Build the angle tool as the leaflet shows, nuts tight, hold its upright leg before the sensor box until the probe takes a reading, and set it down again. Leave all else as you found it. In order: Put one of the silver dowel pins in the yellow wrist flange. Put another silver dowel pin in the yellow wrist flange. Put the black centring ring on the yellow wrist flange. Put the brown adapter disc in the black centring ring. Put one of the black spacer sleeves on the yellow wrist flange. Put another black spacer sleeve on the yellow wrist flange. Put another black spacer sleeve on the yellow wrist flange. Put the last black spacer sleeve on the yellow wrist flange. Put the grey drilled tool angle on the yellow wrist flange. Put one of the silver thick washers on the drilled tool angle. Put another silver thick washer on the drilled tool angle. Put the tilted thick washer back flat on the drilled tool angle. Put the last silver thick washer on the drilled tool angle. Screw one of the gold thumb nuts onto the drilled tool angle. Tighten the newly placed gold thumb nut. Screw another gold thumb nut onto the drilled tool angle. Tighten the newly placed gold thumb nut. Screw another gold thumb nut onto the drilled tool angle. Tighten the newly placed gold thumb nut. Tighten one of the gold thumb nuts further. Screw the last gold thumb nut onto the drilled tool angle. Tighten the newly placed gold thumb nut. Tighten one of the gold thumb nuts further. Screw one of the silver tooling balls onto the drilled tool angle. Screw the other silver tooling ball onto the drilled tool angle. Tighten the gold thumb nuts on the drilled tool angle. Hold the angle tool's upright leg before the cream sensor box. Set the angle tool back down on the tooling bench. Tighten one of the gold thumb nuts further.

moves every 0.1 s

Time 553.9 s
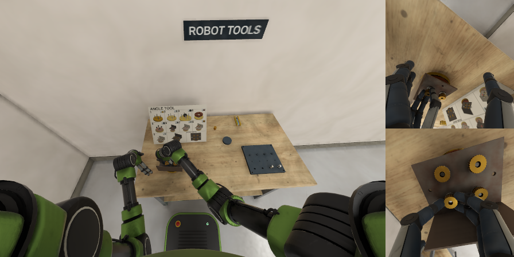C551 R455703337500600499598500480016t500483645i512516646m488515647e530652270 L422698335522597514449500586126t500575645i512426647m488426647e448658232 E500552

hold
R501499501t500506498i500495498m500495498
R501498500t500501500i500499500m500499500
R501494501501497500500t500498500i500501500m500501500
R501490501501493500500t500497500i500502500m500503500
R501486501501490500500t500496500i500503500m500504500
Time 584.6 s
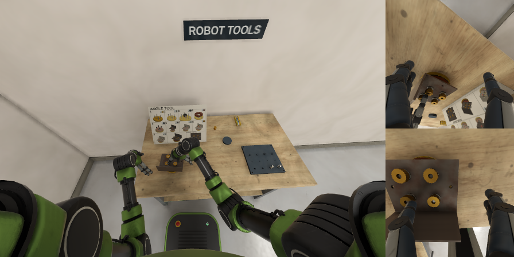C551 R478701337500600500600500505126t500426646i512574647m488574647e541655265 L422698334522597513449500586126t500575645i512426647m488426647e448658232 E500552

R494500486
R490500489
R487500493t500499500
R486500498
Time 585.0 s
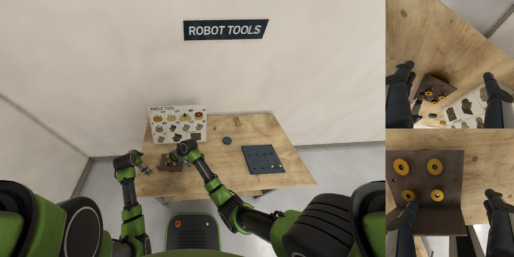C551 R475701334500600500600500505126t500427646i512574647m488574647e541656264 L422698335522597514449500586126t500575645i512426647m488426647e448658232 E500552

R485500503t500498500
R487500509t500498499
R491500513t500498499
R496501515
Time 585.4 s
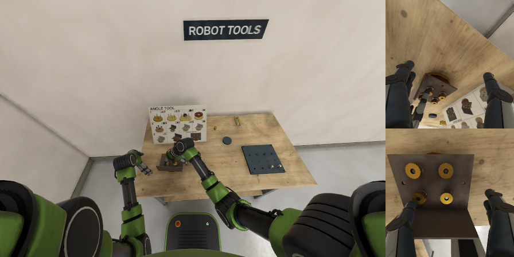C551 R471701337500600500600500505126t500424645i512574647m488574647e538654267 L422698335522597514449500586126t500575645i512426647m488426647e448658232 E500552

R501500515
R506500513
R511499510
R514499506
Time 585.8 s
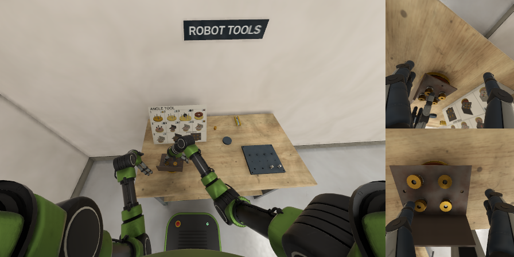C551 R472701341500600500600500505126t500423645i512574647m488574647e537653270 L422698334522597513449500586126t500575645i512426647m488426647e448658232 E500552

R516499502t500503501
R516500497
R514500493t500503501
R511500488
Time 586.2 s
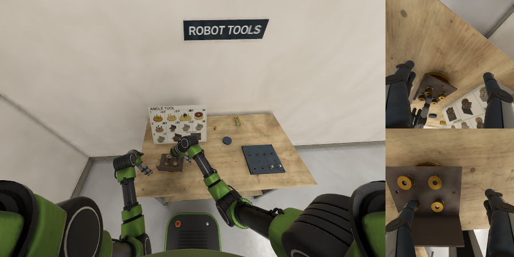C551 R477701340500600500600500505126t500424645i512574647m488574647e539654268 L422698334522597513449500586126t500575645i512426647m488426647e448658232 E500552

R507500485
R502500484t500502501
R497500484
R493500486
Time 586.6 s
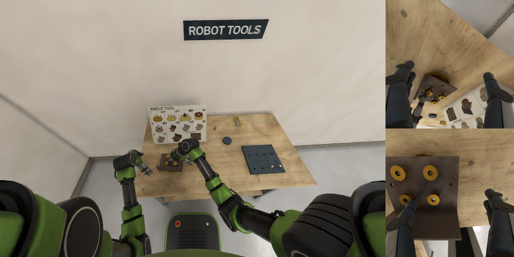C551 R477701336500600500600500505126t500427646i512574647m488574647e541655264 L422698334522597514449500586126t500575645i512426647m488426647e448658232 E500552

R489499489
R486499494
R485499500t500499500
R486500505
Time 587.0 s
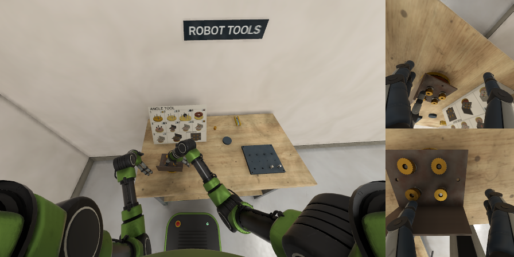C551 R473701334500600500600500505126t500426646i512574647m488574647e540655264 L422698335522597514449500586126t500575645i512426647m488426647e448658232 E500552

R489500510t500498500
R493500513
R498500515
R503500515t500501500
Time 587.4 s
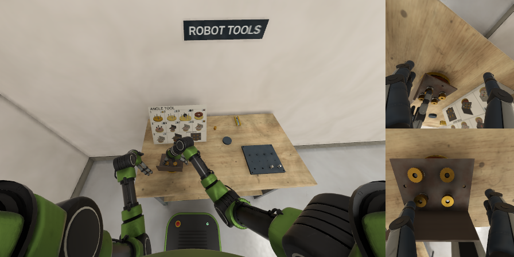C551 R471701338500600500600500505126t500423645i512574647m488574647e537654268 L422698335522597514449500586126t500575645i512426647m488426647e448658232 E500552

R508500513
R512500509t500502500
R514500504t500503501
R515500500
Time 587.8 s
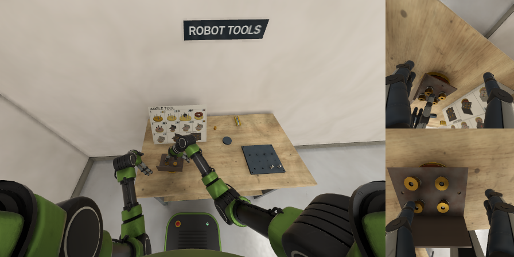C551 R473701341500600500600500505126t500423645i512574647m488574647e538653270 L422698334522597513449500586126t500575645i512426647m488426647e448658232 E500552

R515500495t500503501
R512500492t500503501
R508500490t500503501
R504500491t500503501
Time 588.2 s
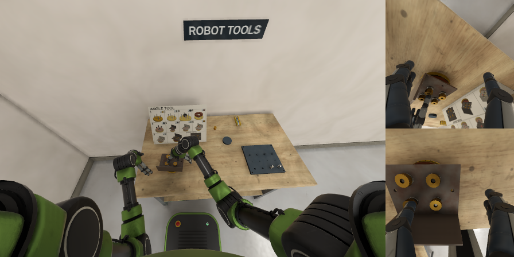C551 R477701339500600500600500505126t500425645i512574647m488574647e540654267 L422698334522597513449500586126t500575645i512426647m488426647e448658232 E500552

hold
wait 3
Rt500501501
hold
R502501497t500501501
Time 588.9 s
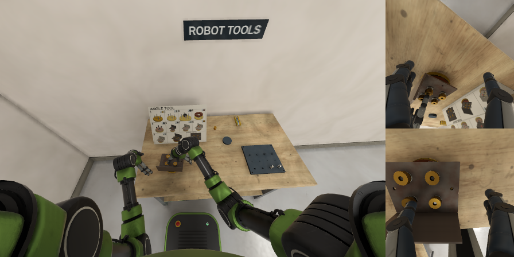C551 R477701339500600500600500505126t500426646i512574647m488574647e540655266 L422698334522597514449500586126t500575645i512426647m488426647e448658232 E500552

R502501494
R501501489
R499501486
R494500486
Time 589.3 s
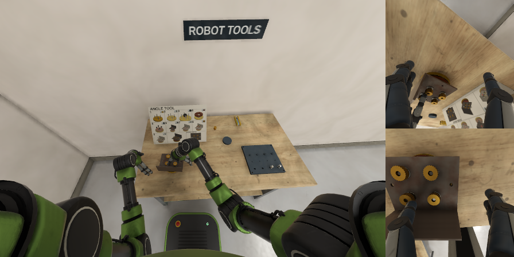C551 R477701336500600500600500505126t500426646i512574647m488574647e541655264 L422698334522597513449500586126t500575645i512426647m488426647e448658232 E500552

R489500488t500501500
R485500493t500499500
R484500498t500498499
R485500504
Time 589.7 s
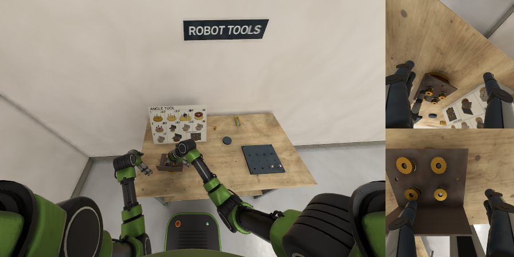C551 R473701334500600500600500505126t500426646i512574647m488574647e540655264 L422698335522597514449500586126t500575645i512426647m488426647e448658232 E500552

R487499508
R491499513
R495499515t500499500
R501499516
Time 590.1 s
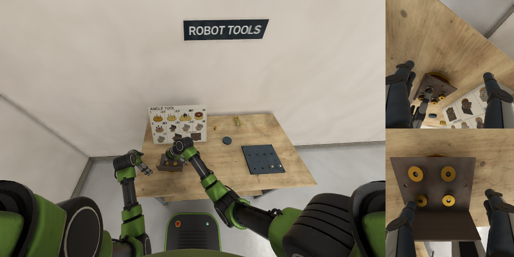C551 R470701338500600500600500505126t500424645i512574647m488574647e537654268 L422698334522597514449500586126t500575645i512426647m488426647e448658232 E500552

R507499515
R512499512t500501500
R516499508
R517499502t500502501
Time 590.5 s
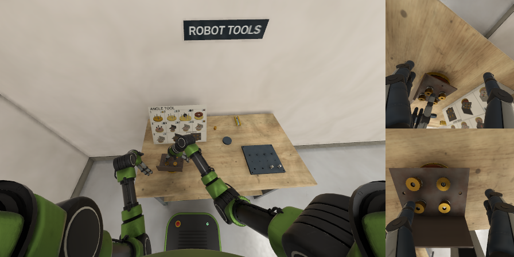C551 R473701342500600500600500505126t500423645i512574647m488574647e537653270 L422698334522597513449500586126t500575645i512426647m488426647e448658232 E500552

R517500496t500503501
R515500490
R513500486
R508500483
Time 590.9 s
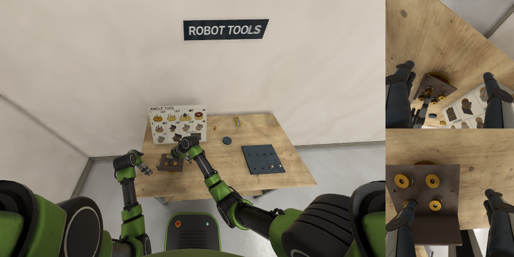C551 R478701339500600500600500505126t500425645i512574647m488574647e540654267 L422698334522597513449500586126t500575645i512426647m488426647e448658232 E500552

R503500482
R496500483
R491500486
R486500490
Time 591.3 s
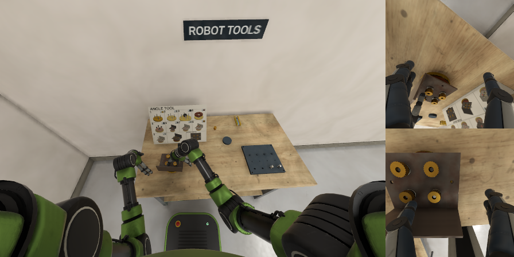C551 R477701335500600500600500505126t500426646i512574647m488574647e541656264 L422698334522597514449500586126t500575645i512426647m488426647e448658232 E500552

R484500495t500499500
R484500501
R485500506
R489499511
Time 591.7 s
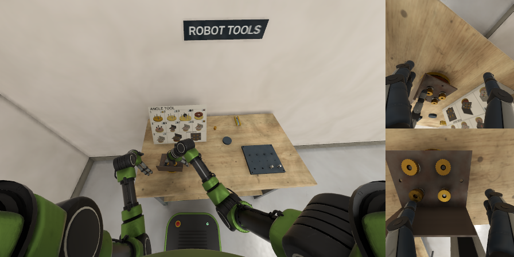C551 R472701334500600500600500505126t500425646i512574647m488574647e539655265 L422698335522597514449500586126t500575645i512426647m488426647e448658232 E500552

R494499514t500499500
R499499515
R503500516t500501500
R509500513
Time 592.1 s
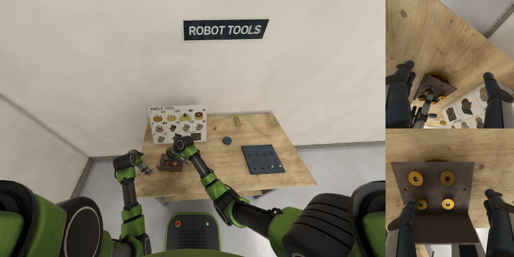C551 R471701340500600500600500505126t500423645i512574647m488574647e537653269 L422698334522597513449500586126t500575645i512426647m488426647e448658232 E500552

R513500510
R516500504t500502501
R518500499t500503501
R516500493
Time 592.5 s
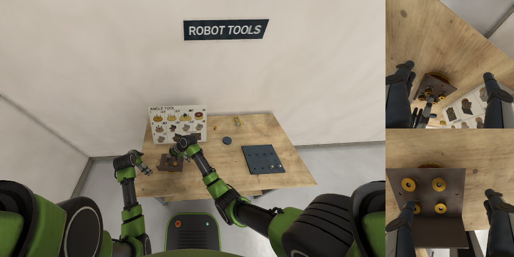C551 R475701341500600500600500505126t500423645i512574647m488574647e538654269 L422698334522597514449500586126t500575645i512426647m488426647e448658232 E500552

R514500489
R509500485t500503501
R505500483
R500500482
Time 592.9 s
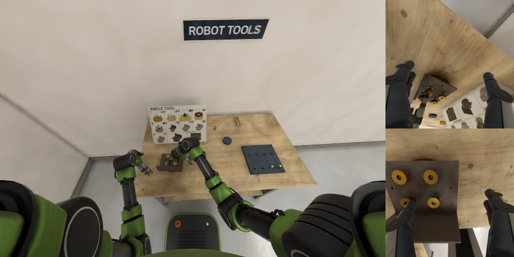C551 R478701338500600500600500505126t500425645i512574647m488574647e541655266 L422698334522597513449500586126t500575645i512426647m488426647e448658232 E500552

R496500483t500502501
R490499487t500501501
R486500491
R484500497t500499500
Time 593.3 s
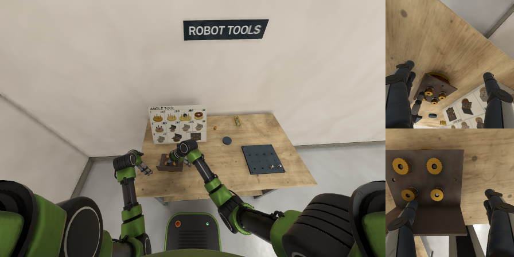C551 R475701334500600500600500505126t500427646i512574647m488574647e541656263 L422698334522597514449500586126t500575645i512426647m488426647e448658232 E500552

R484500502
R487500508t500498499
R490500512
R495500515
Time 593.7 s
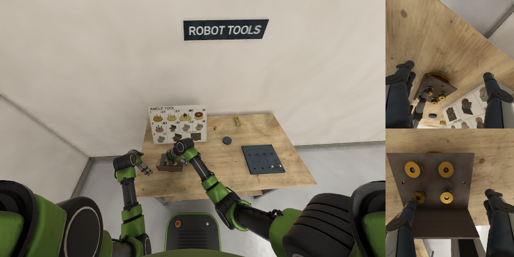C551 R471701336500600500600500505126t500424645i512574647m488574647e538654266 L422698335522597514449500586126t500575645i512426647m488426647e448658232 E500552

R500500516
R506499515
R511500512
R514499507
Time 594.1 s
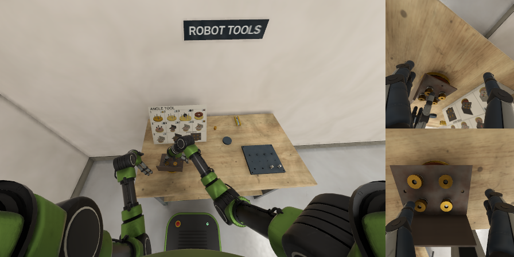C551 R472701341500600500600500505126t500423644i512574647m488574647e537653269 L422698334522597513449500586126t500575645i512426647m488426647e448658232 E500552

R516499502
R517500497t500503502
R516500493
R511500490t500504502
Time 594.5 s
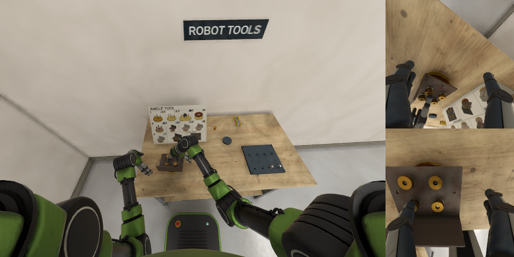C551 R477701340500600500600500505126t500423645i512574647m488574647e539654268 L422698334522597514449500586126t500575645i512426647m488426647e448658232 E500552

R506500490
R503500492
hold
Rt500503501
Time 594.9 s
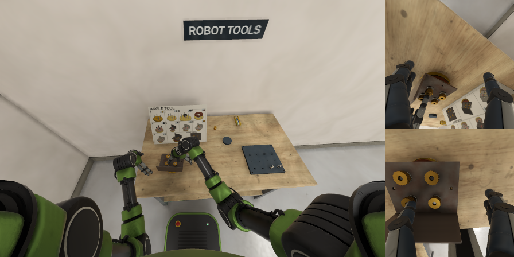C551 R478700338500600500600500505126t500425646i512574647m488574647e540655266 L422698334522597513449500586126t500575645i512426647m488426647e448658232 E500552

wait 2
R499497498t500509500i500492500m500492500
R496493498t500511500i500488500m500488500
R490491499500499499500t500510499i500490499m500490499
R484490500500498500500t500509499i500491499m500491499
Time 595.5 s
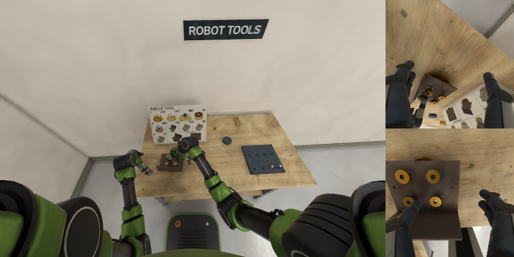C551 R476699338500600500600500505109t500436646i512563647m488563647e540655266 L422698334522597513449500586126t500575645i512426647m488426647e448658232 E500552

R480493500500497500500t500510499i500490499m500490499
R477494500500497500500t500511500i500489500m500489500
R476496499500496500500t500512500i500488500m500488500
R475498498500495500500t500512500i500488500m500487500
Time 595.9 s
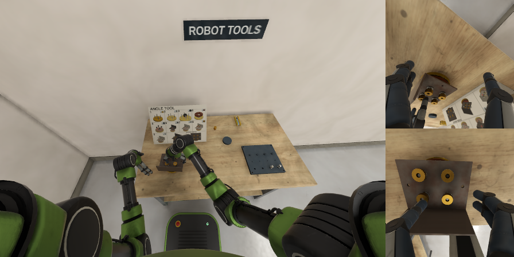C551 R471698338501600500600499508088t500447646i512552647m488552646e536653269 L422698334522597513449500586126t500575645i512426647m488426647e448658232 E500552

R475499498500494501500t500512500i500488500m500488500
R476500497500493501500t500512500i500488500m500488500
R477499497500490501500t500512500i500488500m500488500
R478499496500487500500t500512500i500488500m500488500
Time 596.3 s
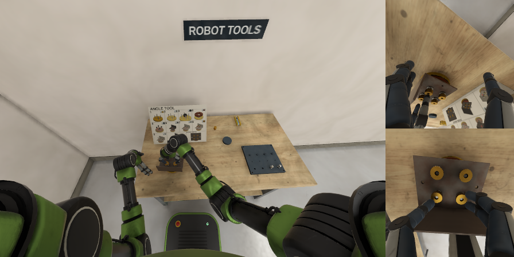C551 R462697338500600500599500516055t500464646i512536647m488536647e532651272 L422698334522597513449500586126t500575645i512426647m488426647e448658232 E500552

R480500497500484500500t500508500i500492500m500493500
R483502497500483500500t500506498i500495499m500495499
R488504498500486500500t500503500i500497500m500497500
R493506498500490501500t500505499i500497499m500497499
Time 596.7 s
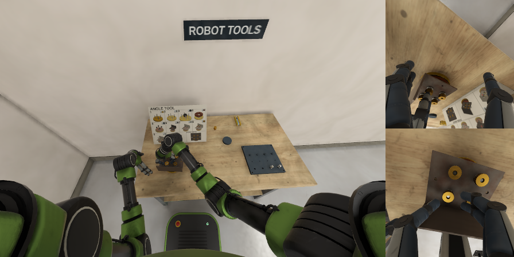C551 R456698337501600500595500533038t500473645i512528646m488528646e527648276 L422698334522597513449500586126t500575645i512426647m488426647e448658232 E500552

Rt500512497i500491498m500491498
R500503499500497500500t500501500i500499500m500499500
R501500499t500507498i500494499m500494499
Rt500494502i500502501m500502501
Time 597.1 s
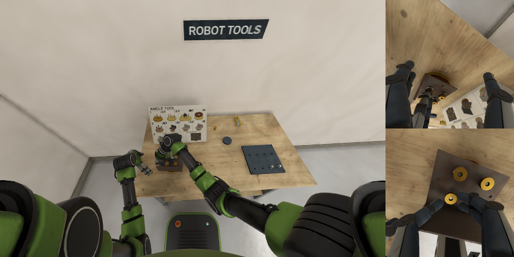C551 R455699337500600500593500537027t500479644i512523645m488523645e526648277 L422698334522597514449500586126t500575645i512426647m488426647e448658232 E500552

hold
hold
R501503499t500498501i500501501m500501501
R501507499
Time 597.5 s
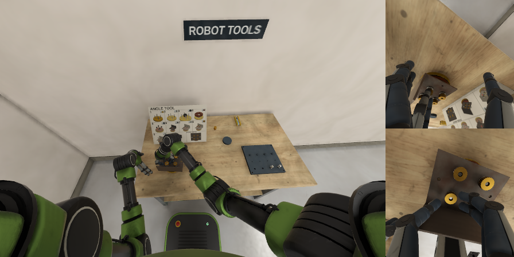C551 R455699337501600500593499537033t500474645i512524646m488524646e526648277 L422698334522597513449500586126t500575645i512426647m488426647e448658232 E500552

R501511500
R502512500
hold
R501504500
